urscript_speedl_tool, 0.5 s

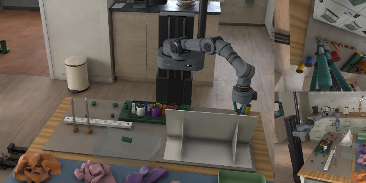R 513 1055 1566, 1 100 0, -65 0 -76, 6. Base. Camera 1141, -1 48 88, 100 2 0

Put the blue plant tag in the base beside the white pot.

speedl(in_tool([-0.147, 0.036, -0.110, 0.00, 0.00, 0.00]), a=5)
rq_move(243)
set_base([0.000, 0.000, 0.000])
